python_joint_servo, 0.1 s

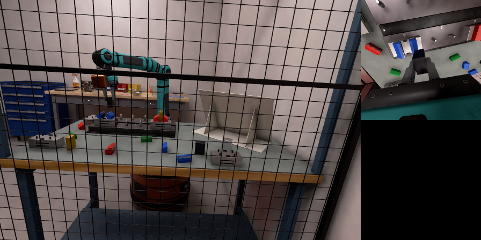R joints 42 -1 90 11 92 -35, 523 -359 191, 13 15 -98, 12 98 17, 28. Base. Camera 1563 -170 346, -95 20 -25, 19 98 6
arm.servo_j([0.736, -0.017, 1.564, 0.198, 1.598, -0.603])
arm.gripper.move(0.028)
base.move(0.000, 0.000, 0.000)

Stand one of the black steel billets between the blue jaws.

arm.servo_j([0.795, -0.011, 1.572, 0.199, 1.584, -0.595])
arm.gripper.move(0.000)
